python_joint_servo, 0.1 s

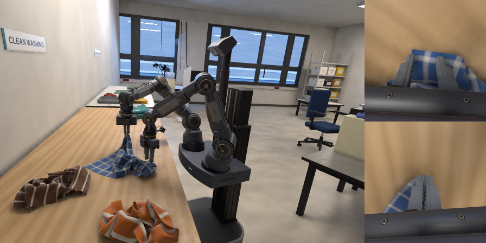R joints 6 38 35 82 -40 79 -41, 514 -131 887, 0 -1 -100, -98 21 0, 3. L joints -41 34 -22 102 -8 54 45, 432 68 824, 0 0 -100, -32 95 0, 33. Torso joints 378. Base. Camera 692 1012 1318, -40 -87 -28, -91 40 7
right.servo_j([0.104, 0.661, 0.607, 1.424, -0.698, 1.377, -0.718])
right.gripper.move(0.003)
left.servo_j([-0.709, 0.601, -0.385, 1.774, -0.139, 0.937, 0.789])
left.gripper.move(0.033)
torso.move(0.378)
base.move(0.000, 0.000, 0.000)

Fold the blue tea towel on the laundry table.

right.gripper.move(0.001)
left.servo_j([-0.702, 0.614, -0.383, 1.784, -0.137, 0.912, 0.788])
